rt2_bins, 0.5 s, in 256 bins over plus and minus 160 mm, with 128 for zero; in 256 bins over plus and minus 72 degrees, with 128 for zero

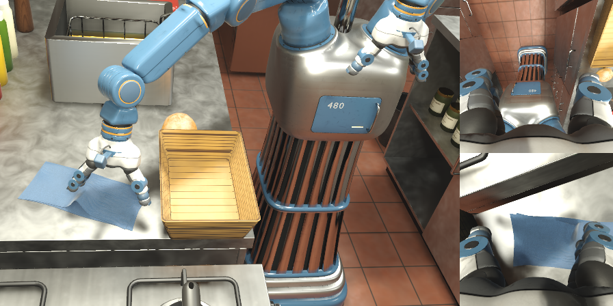R 530 -635 76, 31 -10 -94, -35 -94 -2, 115, tips 0 -74 114, 15 74 116, -16 73 116. L 441 -78 338, 0 0 -100, 0 -100 0, 115, tips 0 72 116, 15 -71 117, -15 -71 117. Camera 1312 -578 825, -76 17 -63, 12 98 12

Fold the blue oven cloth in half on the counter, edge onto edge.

0 128 126 107 128 128 128 0 128 128 128 128 128 128 128 128 128 128 128 128 128 128 128 0 128 128 128 128 128 128 128 128 128
